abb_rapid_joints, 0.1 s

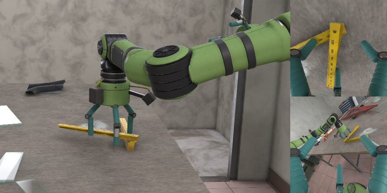R joints 14 39 1 120 -70 63 -40, 442 -113 250, 28 96 -7, 96 -28 -8, 102. L joints 61 46 -60 84 -110 95 -98, 526 285 22, 0 -1 -100, -76 65 0, 102. Torso joints 755. Camera -224 1176 381, 58 -79 -21, -80 -60 4
T_ROB_R: MoveAbsJ [14.4,38.7,0.7,120.5,-70.0,62.9,-39.8], vmax, fine, tool0;
T_ROB_R: g_MoveTo 101.9;
T_ROB_L: MoveAbsJ [60.9,45.7,-60.3,83.9,-110.2,95.3,-98.3], vmax, fine, tool0;
T_ROB_L: g_MoveTo 102.0;
Set_torso [755.4];

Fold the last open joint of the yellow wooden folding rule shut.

T_ROB_R: MoveAbsJ [14.5,38.7,0.6,120.4,-70.1,62.9,-39.7], vmax, fine, tool0;
T_ROB_L: MoveAbsJ [62.5,44.0,-62.1,81.0,-110.5,94.4,-110.9], vmax, fine, tool0;
